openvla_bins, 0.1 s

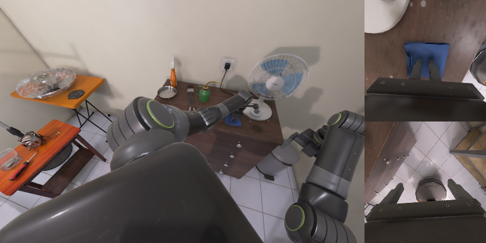R 458 144 514, 0 64 77, 48 67 -56, 110. L 336 -19 860, 6 50 86, -22 85 -48, 18. Camera 1468, 0 -64 -77

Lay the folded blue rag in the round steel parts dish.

128 128 128 128 128 128 255 125 136 123 118 123 128 43
